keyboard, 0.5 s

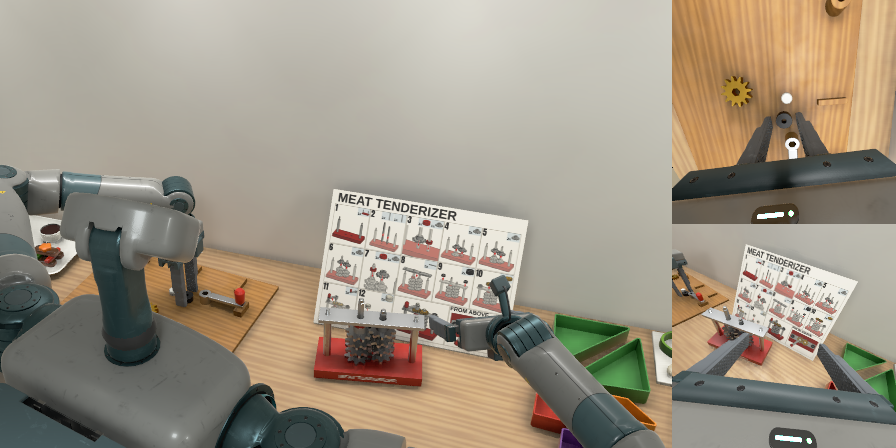R 269 941 1074, -14 55 83, 99 0 17, 128. L -310 1140 1371, 0 100 0, 30 0 95, 44. Base. Camera 1169, 1 57 82, 100 -2 0

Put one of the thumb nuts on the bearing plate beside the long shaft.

L> f1
